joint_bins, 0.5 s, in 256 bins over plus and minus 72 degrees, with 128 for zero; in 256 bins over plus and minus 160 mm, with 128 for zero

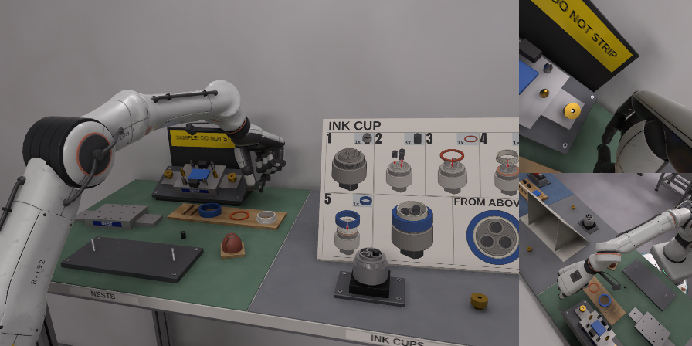R joints -13 33 63 -28 55 -10, 821 143 930, 4 -17 -98, 98 19 1, 0, tips 24 51 155, 27 77 157, 9 63 89, -14 61 80, -31 59 72. Torso joints 326. Camera -6 -560 1350, 72 62 -33, 64 -77 -6

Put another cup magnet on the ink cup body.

132 102 151 125 133 129 0 129 131 127 129 125 126 128 129 128 128 128 128 128 128 128 128
